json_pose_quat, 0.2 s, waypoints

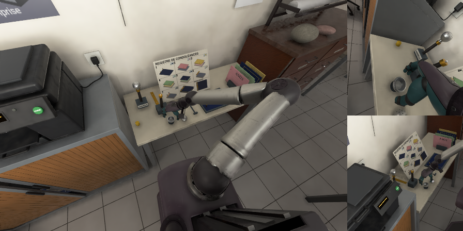R 476 34 67, 0 0 -100, 54 84 0, 73, tips 15 2 124, 24 91 125, 6 91 126, -10 40 66, -22 39 60. Camera 11 135 777, 55 -14 -82, -24 -97 0
{"arm": {"position": [0.476, 0.034, 0.067], "rotation": [0.001, 0.280, 0.960, 0.000], "gripper": 0.073, "thumb": [0.015, 0.002, 0.124], "index": [0.024, 0.091, 0.125], "middle": [0.006, 0.091, 0.126], "ring": [-0.010, 0.040, 0.066], "little": [-0.022, 0.039, 0.060]}}

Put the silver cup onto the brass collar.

{"arm": {"position": [0.477, 0.034, 0.056], "rotation": [0.000, 0.279, 0.960, 0.000], "little": [-0.021, 0.039, 0.060]}}
